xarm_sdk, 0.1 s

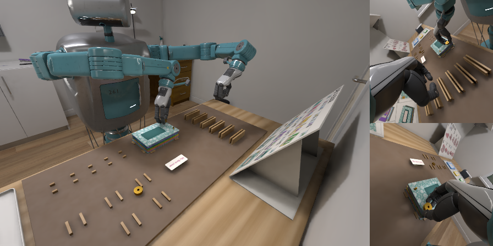R 429 47 863, 0 0 -100, 42 -91 0, 19, tips 15 29 125, 24 64 125, 6 62 126. L 572 257 942, 0 0 -100, -1 100 0, 2, tips 18 -35 106, 18 -59 108, 6 -44 74. Base. Camera 932 -350 1230, -59 62 -52, 71 70 4
right.set_servo_cartesian([428.6, 46.6, 863.0, 179.9, 0.1, 24.7])
right.set_gripper_position(172)
right.move_thumb(14.8, 28.8, 125.0)
right.move_index(24.0, 64.3, 125.5)
right.move_middle(5.5, 62.0, 125.6)
left.set_servo_cartesian([571.7, 257.2, 942.2, 179.9, 0.2, -179.5])
left.set_gripper_position(16)
left.move_thumb(17.7, -34.7, 105.9)
left.move_index(18.3, -59.5, 107.7)
left.move_middle(6.4, -43.6, 74.1)
base.move(0.0, 0.0, 0.0)

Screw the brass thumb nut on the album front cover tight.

right.set_servo_cartesian([429.6, 46.8, 862.0, 179.9, 0.1, 48.2])
right.set_gripper_position(206)
right.move_thumb(14.8, 26.8, 125.0)
right.move_index(24.0, 67.3, 125.5)
right.move_middle(5.5, 65.0, 125.6)
left.set_servo_cartesian([572.0, 257.3, 941.8, 179.9, 0.2, -179.5])
left.move_thumb(17.6, -34.6, 105.9)
left.move_index(18.2, -59.7, 107.8)
left.move_middle(5.8, -43.6, 74.4)
